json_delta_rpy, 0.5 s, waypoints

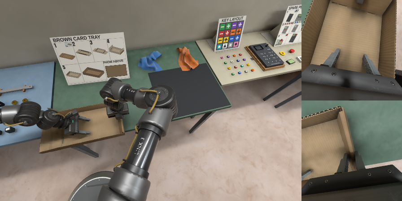R 516 -255 817, 1 2 -100, 13 -99 -2, 20. L 487 -65 798, 6 -56 -83, -99 -11 0, 69. Base. Camera 185 -363 1606, 47 -9 -88, -12 -99 4

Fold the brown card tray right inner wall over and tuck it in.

{"right": {"position": {"x": -0.5, "y": -1.4, "z": -2.7}, "rotation": {"roll": 3.1, "pitch": 0.8, "yaw": 0.0}, "grip": 0.13}, "left": {"position": {"x": -1.9, "y": -0.3, "z": -7.1}, "rotation": {"roll": 0.7, "pitch": 0.4, "yaw": -0.3}}, "base": {"forward": 0.1, "left": 0.0, "turn_left": 0.0}}
